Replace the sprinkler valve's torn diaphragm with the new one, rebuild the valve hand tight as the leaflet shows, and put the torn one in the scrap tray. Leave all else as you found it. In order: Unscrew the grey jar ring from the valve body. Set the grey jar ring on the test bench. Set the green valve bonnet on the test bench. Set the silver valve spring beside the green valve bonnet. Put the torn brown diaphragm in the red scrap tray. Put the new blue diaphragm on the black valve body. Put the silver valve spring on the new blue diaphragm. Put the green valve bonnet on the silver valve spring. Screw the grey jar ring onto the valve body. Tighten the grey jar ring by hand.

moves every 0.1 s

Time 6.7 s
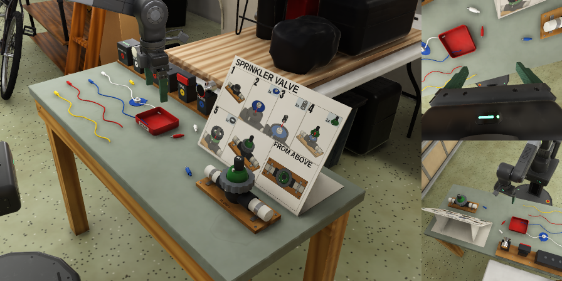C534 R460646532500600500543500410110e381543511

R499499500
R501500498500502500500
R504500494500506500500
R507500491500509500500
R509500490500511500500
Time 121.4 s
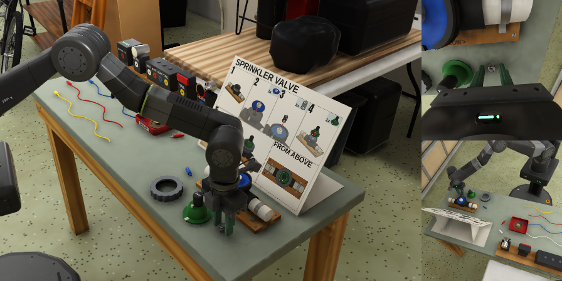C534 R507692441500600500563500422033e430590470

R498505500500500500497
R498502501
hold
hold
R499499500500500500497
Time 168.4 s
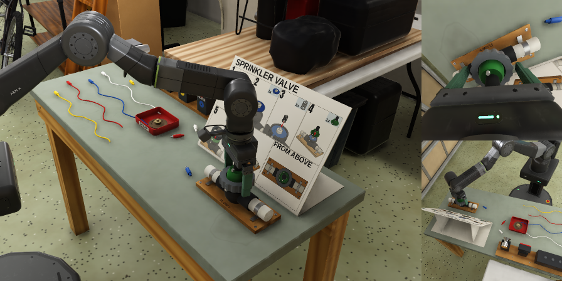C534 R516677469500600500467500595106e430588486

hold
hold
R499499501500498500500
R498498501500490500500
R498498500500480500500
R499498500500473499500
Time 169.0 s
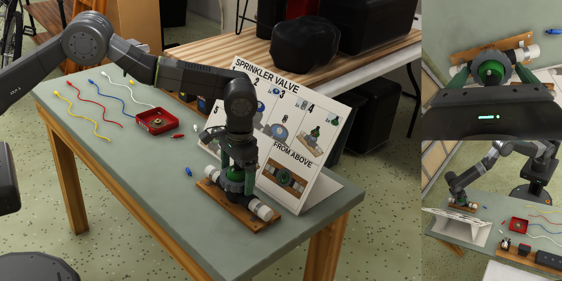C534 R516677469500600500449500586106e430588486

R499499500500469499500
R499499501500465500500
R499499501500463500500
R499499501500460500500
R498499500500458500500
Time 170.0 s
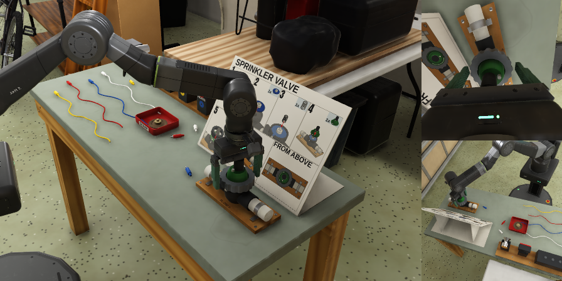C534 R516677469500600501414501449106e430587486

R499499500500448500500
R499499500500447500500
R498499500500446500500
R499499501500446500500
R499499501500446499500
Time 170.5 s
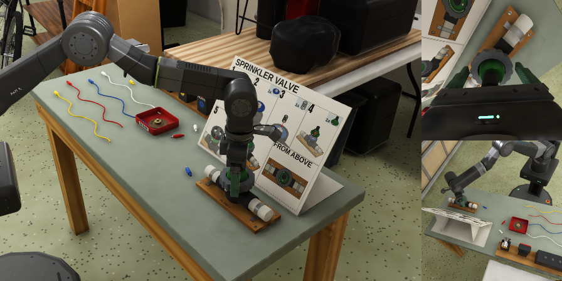C534 R516677469500600501495501400106e430588486

R499499500500445499500
R498498500500445500500
R499499500499446500500
R499499501500448499500
R499499501500449499500
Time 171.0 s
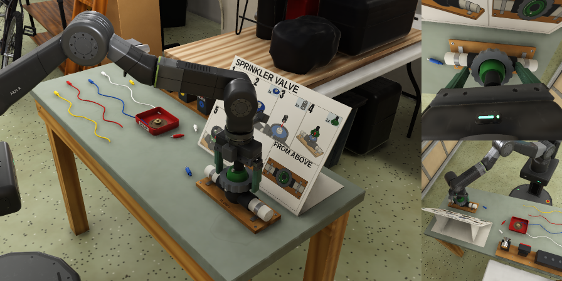C534 R516677469500600501581500441106e430588486

R499498500500449500500
R499498500499450500500
R499499500500452500500
R498499501500455500500
R498499501500457499500
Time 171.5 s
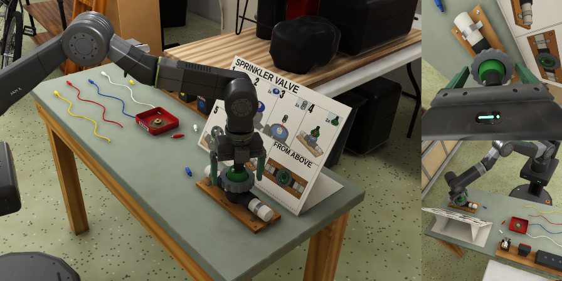C534 R516677469500600500597500525106e430588486

R499498501500459499500
R499499500500461500500
R499500500500464500500
R499499500500467500500
R498498500500470499500
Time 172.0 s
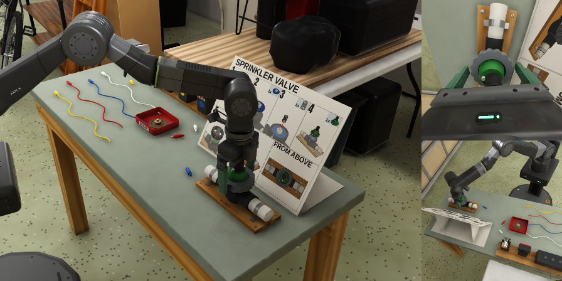C534 R516677469500600500560500580106e430588486

R498499500500475499500
R499499500500485500500
hold
hold
R498498501500500500460
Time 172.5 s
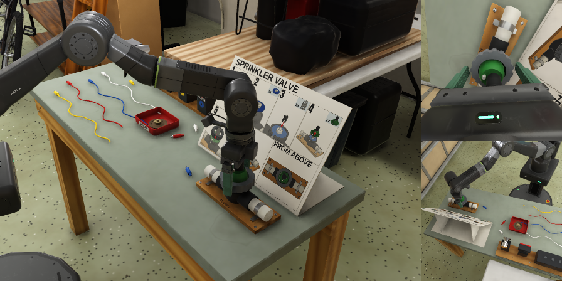C534 R516677469500600500544500590106e430588486

R498498501500500500460
R499499500500500500460
R499499500500500499460
R499499500500500499460
R499499500500501500490
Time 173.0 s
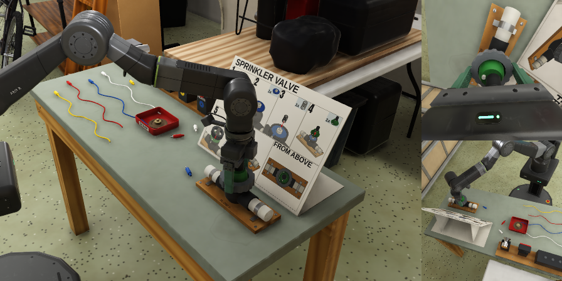C534 R516677469500600500543500590088e430587486

R499499500500501500490
R499499500500500500490
hold
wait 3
R499499500500507500500
R499499499500515500500
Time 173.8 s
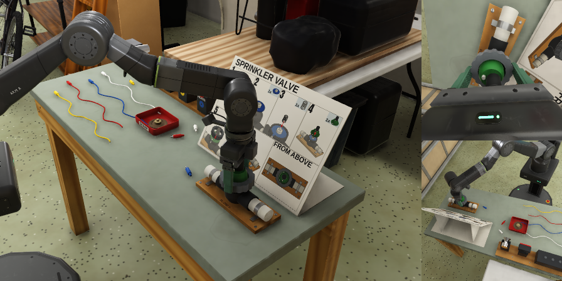C534 R516677469500600500550500587088e430588486

R499499499500520500500
R499499499500522500500
R499499499500525500500
R499499499500527500500
R499499499500528500500
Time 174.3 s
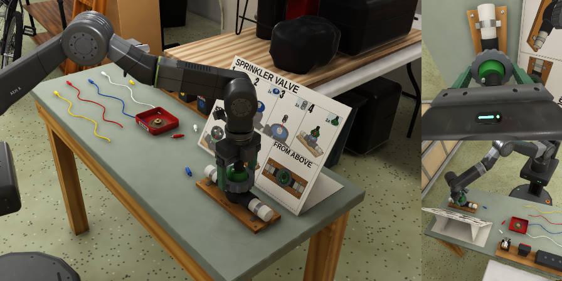C534 R516677469500600501582500558088e430588486

R499499500500530500500
R499499500499532500500
R499499500499533500500
R498499499500534500500
R498499499500536500500
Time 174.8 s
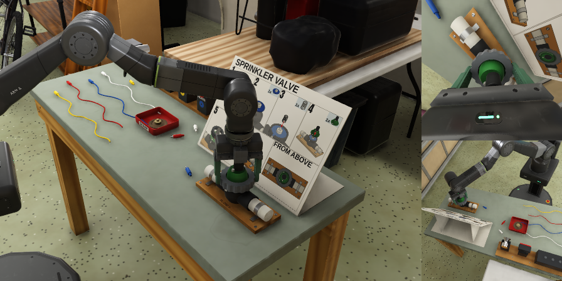C534 R516677469500600501600500502088e430588486

R498499499500537500500
R498499500500537500500
R497499500500537501500
R497499500500538501500
R497499500500538501500
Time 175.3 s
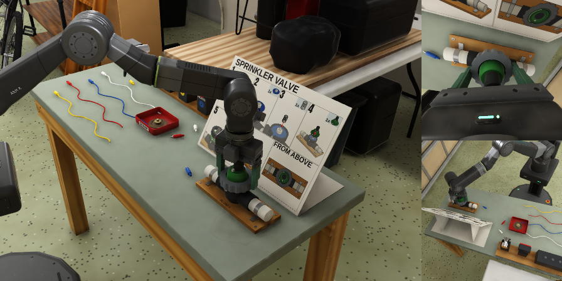C534 R516677469501600500578500438088e430587486

R497499500500538501500
R497499500500539501500
R497499500500539501500
R497499500500538501500
R497499500500537501500
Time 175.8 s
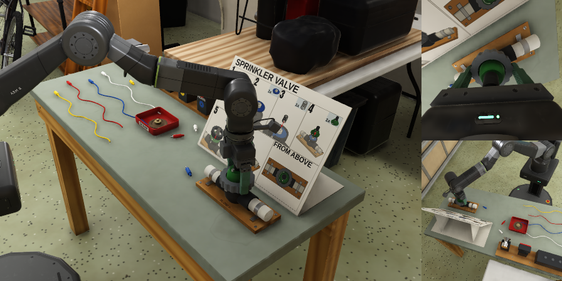C534 R516677469500600500527500404088e430588486

R497499500500536501500
R497500501501536500500
R497499501501535500500
R497499501501534500500
R497499501501532500500
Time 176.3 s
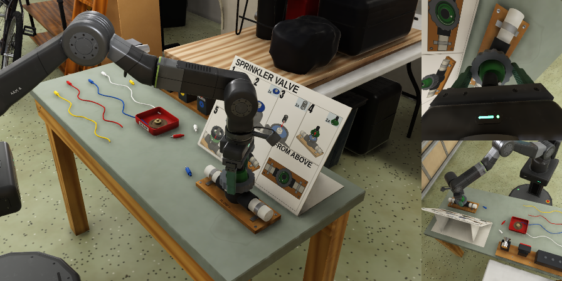C534 R516677469500600500463500407088e430588486

R497499501501531500500
R497499501501529500500
R497499501501528500500
R497499501501526500500
R497499501501523500500
